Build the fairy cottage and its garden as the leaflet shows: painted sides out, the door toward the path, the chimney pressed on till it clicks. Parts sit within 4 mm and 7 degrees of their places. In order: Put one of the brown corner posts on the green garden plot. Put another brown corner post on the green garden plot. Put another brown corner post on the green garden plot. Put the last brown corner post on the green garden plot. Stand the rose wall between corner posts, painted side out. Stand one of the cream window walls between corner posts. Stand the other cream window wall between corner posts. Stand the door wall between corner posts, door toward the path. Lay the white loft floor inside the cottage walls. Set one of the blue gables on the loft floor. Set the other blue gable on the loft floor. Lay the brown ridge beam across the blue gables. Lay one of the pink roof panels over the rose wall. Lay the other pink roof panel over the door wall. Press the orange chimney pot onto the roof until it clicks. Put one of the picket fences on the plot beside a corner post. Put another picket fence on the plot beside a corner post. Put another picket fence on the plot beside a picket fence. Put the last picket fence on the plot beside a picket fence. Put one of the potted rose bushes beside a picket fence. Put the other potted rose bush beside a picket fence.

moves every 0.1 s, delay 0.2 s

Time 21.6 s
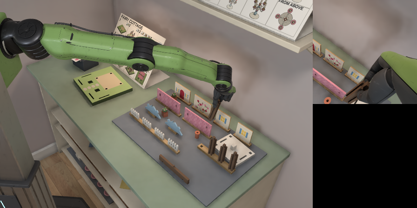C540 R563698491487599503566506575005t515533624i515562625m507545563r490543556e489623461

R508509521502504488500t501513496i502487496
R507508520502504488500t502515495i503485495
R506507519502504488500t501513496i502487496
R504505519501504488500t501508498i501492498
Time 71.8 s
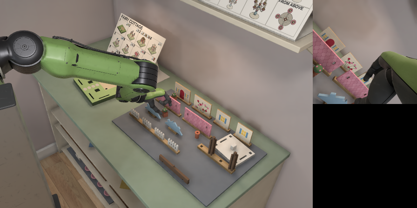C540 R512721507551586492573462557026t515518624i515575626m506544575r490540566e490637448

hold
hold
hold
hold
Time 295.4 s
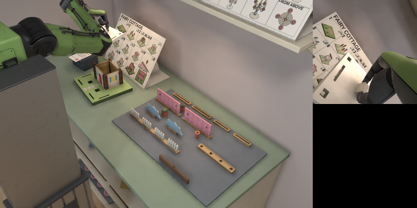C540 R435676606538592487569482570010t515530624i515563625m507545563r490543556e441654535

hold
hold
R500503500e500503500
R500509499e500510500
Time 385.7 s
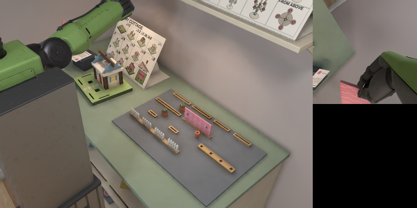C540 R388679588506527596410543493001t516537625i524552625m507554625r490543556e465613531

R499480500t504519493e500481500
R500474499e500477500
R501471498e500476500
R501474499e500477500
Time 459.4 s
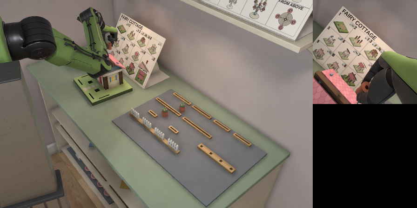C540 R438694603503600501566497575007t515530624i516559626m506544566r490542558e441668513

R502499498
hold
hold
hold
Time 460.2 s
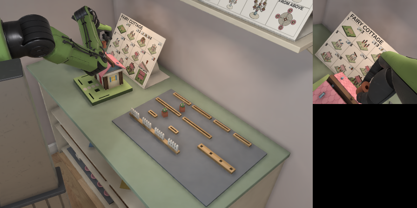C540 R433694606503600500566498575007t515530624i516559626m506544566r490542559e437668518

R501517499500501501500
R500514500
R499508500
R499503500500500500500
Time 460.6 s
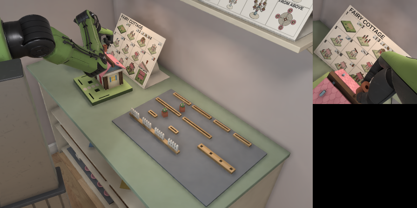C540 R434700605501600500568500574007t515530624i516559626m506544566r490542559e436669517

hold
hold
R500499500
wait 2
R500500499
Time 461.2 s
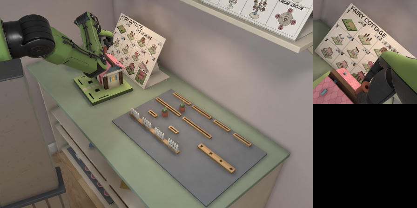C540 R434702606501600500567500574007t515530624i516559626m506544566r490542559e436669517

R500500499501500500500
R500502499
R500503499
R500505499
R500506500
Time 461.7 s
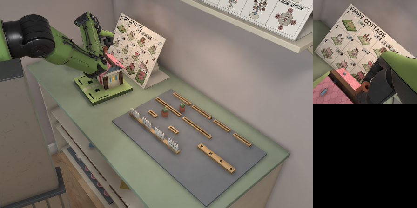C540 R434702605501600501567499574007t515530624i516559626m506544566r490542559e437669516

R500506500
R500505500501499500500
hold
R500500500500500500500
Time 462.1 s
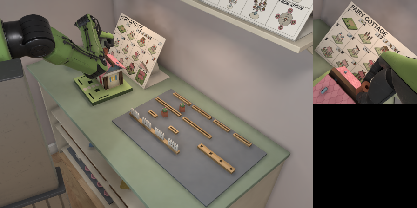C540 R434704605500600501567499574007t515530624i516559626m506544566r490542559e437670515

R500499500
hold
hold
hold
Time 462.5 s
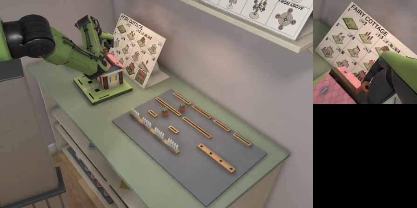C540 R434705605500600501567499574007t515530624i516559626m506544566r490542559e437670515

hold
R499501499
R499502499500499500500
R499504500
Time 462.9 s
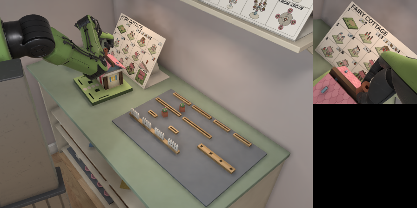C540 R434705605500600501567499574007t515530624i516559626m506544566r490542559e437670515

R500504500
R500505500
R500504500
Rt502507498i501493498
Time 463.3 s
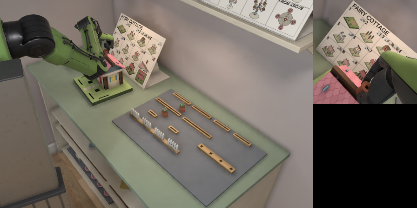C540 R434706605500600501566499575007t515530624i516559626m506544566r490542559e437671515

Rt502508498i501492498r500501499
Rt502509498i501491497m500500499r500501498
Rt501511498i501489497m500501498r500501498
R500500500500500500500t502511497
Rr500500499
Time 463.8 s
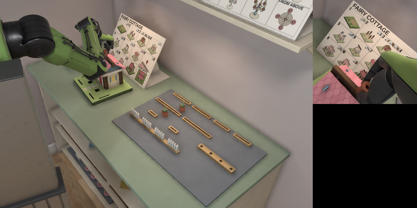C540 R434707605500600501566499575007t516530624i516559626m506544565r490543558e437671514

Ri502489496m500500499
hold
R500500500
hold
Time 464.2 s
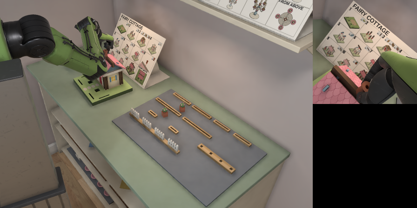C540 R434707605500600502566499575007t516530624i516559626m506545564r490543556e437671514

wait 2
Rt501508498i501492498
Rt500502499i500498499
Rt500499500i500501500
Rt500498500i500502500
Rt500497500i500503500
Rt500496500i499505500m500500501
Rt500493500i499509500m500501503r500498504
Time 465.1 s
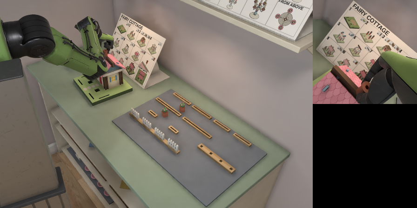C540 R434707605500600501566499575010t516528624i516561626m506545563r490543556e437671514

Rt500497500m500499507r500498506
Rm500499504r500498506
Rm500499506r500499505
R500498500m500499504r500500504
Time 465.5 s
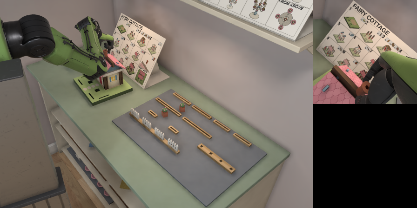C540 R434707605500600501566499575020t515522624i515569626m506545567r490541560e437671514

R500493500m500499504
R500487499499501499500m500500502
R501482498
R505482494499501498500t499503500i500497499m500501501
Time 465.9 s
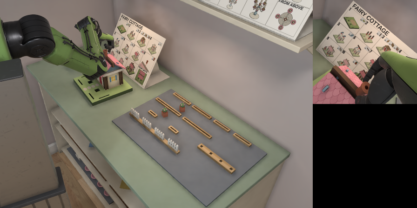C540 R434706605500600501566499575019t516523624i515571626m506543573r490540566e437671515

R512487485499502496500t500504500i501494499
R520493476497503494500t500503500i500497500
R526495467496504491500t500502500i500497500
R528495461496505490500t500507498i500493498m500500497r500500498
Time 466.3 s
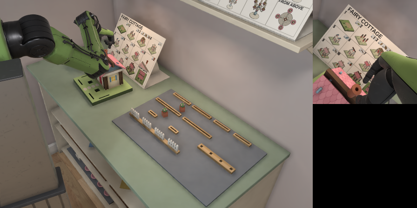C540 R436699602504600500568497573015t515525624i515568625m507544574r490540566e440669514

R527496456495505489500t500499500i500501500m499500500r500499500
R525499454494504489500t500498501m500500501r500500501
R523505454494503489500m500500502r500500501
R522512455494503490500
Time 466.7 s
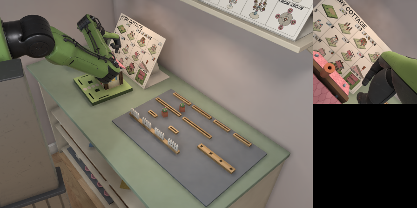C540 R448697586518598494572491569009t515530623i516563624m506544572r490540565e452669506

R520522457493502492500
R518528461493502494500
R516529466494501496500
R513526470494501497500
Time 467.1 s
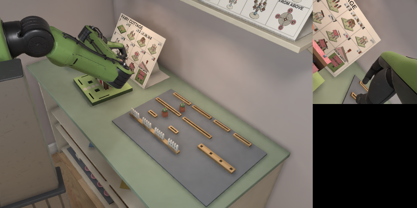C540 R458702567531594485573486567014t515526625i515567625m506544574r490540566e463666494

R511524475495501498500
R510522478496501499500
R510522478496501499500
R510521478496501499500
